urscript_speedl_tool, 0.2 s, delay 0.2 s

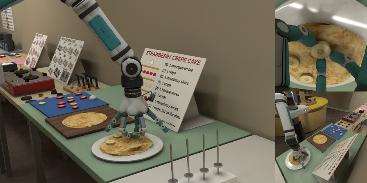R -37 513 1297, 0 100 0, -12 0 -99, 31, tips 0 -26 133, 105 -34 136, 13 18 133, -13 18 133, -108 -35 133. Base. Camera 544, -2 26 97, 100 6 0

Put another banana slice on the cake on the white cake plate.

speedl(in_tool([-0.164, -0.151, -0.023, 0.00, 0.00, -0.16]), a=5)
rq_move(172)
set_thumb([0.000, -0.018, 0.016])
set_index([0.028, -0.010, -0.024])
set_middle([0.019, 0.026, 0.010])
set_ring([-0.020, 0.026, 0.010])
set_little([-0.014, -0.004, -0.015])
set_base([0.000, 0.000, 0.00])
